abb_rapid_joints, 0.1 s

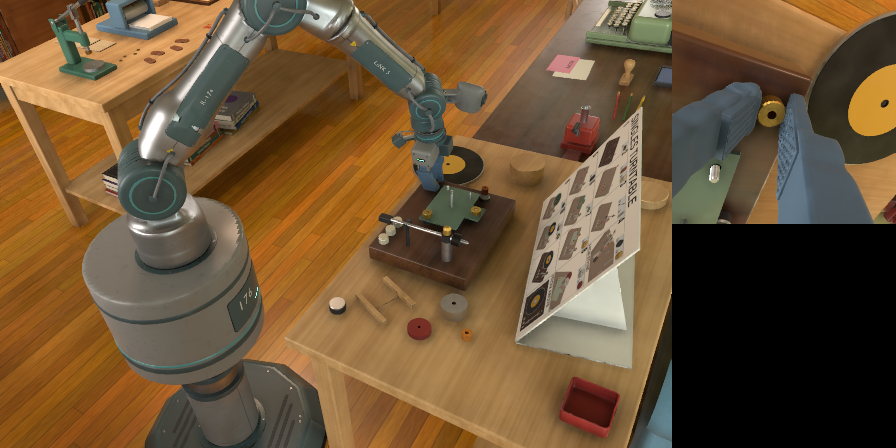R joints -30 39 100 19 33 29, 534 339 53, 6 23 -97, 23 94 24, 18. Torso joints 133. Base. Camera 663 -803 876, -25 73 -63, 97 24 -10
MoveAbsJ [-29.8,38.7,99.9,18.8,32.9,28.7], vmax, fine, tool0;
g_MoveTo 18.2;
Set_torso [132.7];
Set_base [0.0,0.0,0.0];

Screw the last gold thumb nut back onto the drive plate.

MoveAbsJ [-29.8,38.6,99.9,18.6,33.1,28.8], vmax, fine, tool0;
g_MoveTo 12.7;
